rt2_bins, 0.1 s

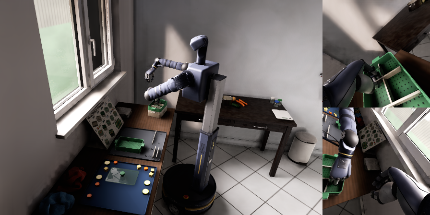R 681 -165 289, 0 0 -100, 22 98 0, 14, tips 15 32 125, 21 61 125, 4 61 126, -12 62 122, -28 63 109. L 543 -119 96, 2 -12 -99, -31 94 -12, 1, tips 15 -39 125, 24 -54 126, 7 -55 126, -10 -40 59, -21 -38 54. Base. Camera -734 1555 1119, 53 -72 -45, -79 -61 5

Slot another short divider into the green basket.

0 128 128 128 128 128 128 220 128 128 128 128 128 128 128 128 128 128 128 128 128 128 128 128 128 128 128 128 128 240 128 129 128 128 127 128 128 127 128 128 128 128 128 128 128 128 128 128
